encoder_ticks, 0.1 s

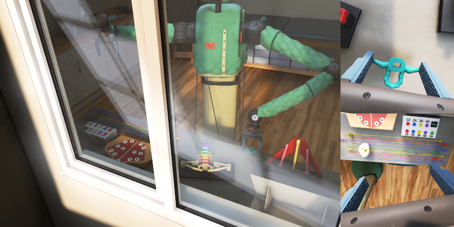R joints -65 79 93 122 101 -115 23, 444 -641 1391, 0 0 -100, 0 -100 0, 110. L joints 71 57 -117 123 27 -57 -95, 585 252 841, 41 -5 -91, -11 -99 0, 82. Torso joints 856. Base. Camera 2169 186 2097, -82 -22 -53, -22 97 -7
1306,2949,3106,3431,3197,735,2311,110,2857,2695,719,3444,2353,1400,970,82,856,0,0,2048

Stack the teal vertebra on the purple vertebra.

1306,2949,3106,3431,3197,735,2311,110,2873,2690,726,3453,2375,1386,963,72,856,0,0,2048
